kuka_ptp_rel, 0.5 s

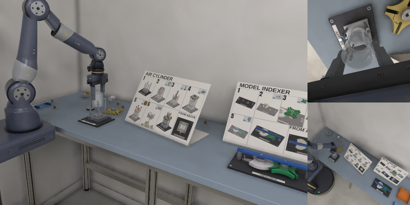R joints 25 20 101 0 59 65, 392 -154 136, -1 1 -100, 100 0 -1, 57. Torso joints 501. Base. Camera -584 -1074 523, 82 48 -30, 52 -85 5

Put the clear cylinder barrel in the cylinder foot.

PTP_REL {A1 0.05, A2 5.43, A3 3.00, A4 0.02, A5 -8.44, A6 -0.08}
GRIP(51.0)
